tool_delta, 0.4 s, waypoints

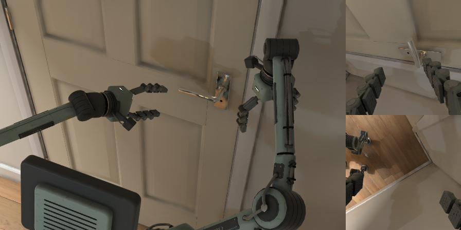R 243 1052 874, 0 100 0, 92 0 39, 116. L -29 1147 1023, 75 46 48, 28 -87 40, 64. Camera 2200, 1 76 65, 100 -1 0

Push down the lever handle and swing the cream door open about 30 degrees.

R500500500500500500500 L508514554485499495500
